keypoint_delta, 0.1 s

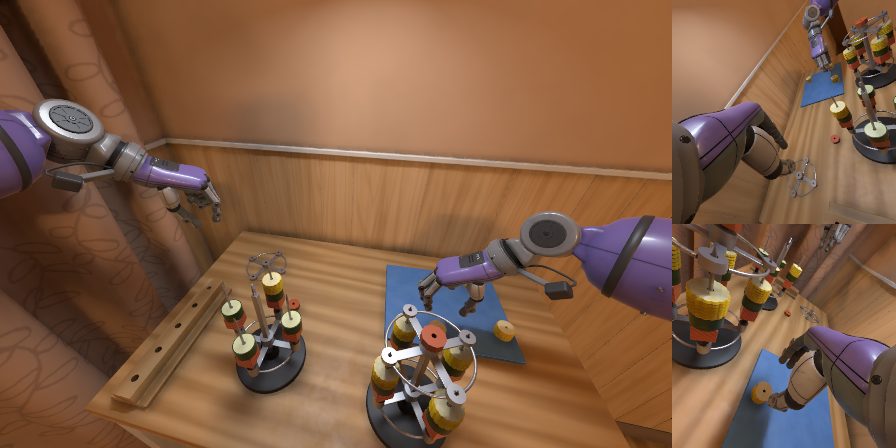R 224 421 314, 0 100 0, -95 0 31, 50, tips 15 14 125, 24 79 126, 7 79 125, -10 40 66. L -261 272 409, 10 99 13, -92 14 -36, 10, tips 15 -29 124, 15 -65 125, 7 -43 74, -10 -40 66. Base. Camera 533, 0 57 82, 100 0 0

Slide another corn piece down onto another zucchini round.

R501525502500500500500500500t500500500i500500500m500500500r500500500 L500500500495501498504499502t500501501i500500500m500500500r500500499 B500500500
